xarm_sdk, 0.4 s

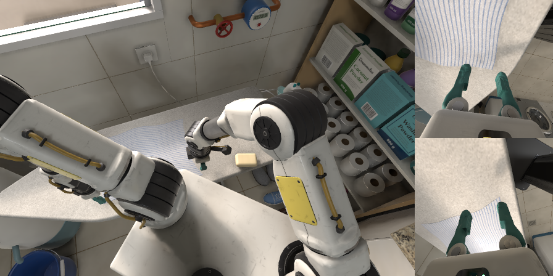R 269 177 948, 5 0 -100, -80 -59 -4, 46. L 22 437 936, 0 0 -100, -73 -69 0, 45. Camera -1 30 1682, 43 20 -88, 42 -91 0
right.set_servo_cartesian([269.3, 177.0, 948.3, -177.9, -1.6, -53.5])
right.set_gripper_position(541)
left.set_servo_cartesian([21.7, 437.1, 935.6, -179.9, 0.1, -46.7])
left.set_gripper_position(531)

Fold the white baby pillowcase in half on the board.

right.set_servo_cartesian([237.0, 197.8, 935.7, -180.2, 0.2, -46.8])
left.set_servo_cartesian([21.6, 437.2, 935.6, -179.9, 0.1, -46.7])
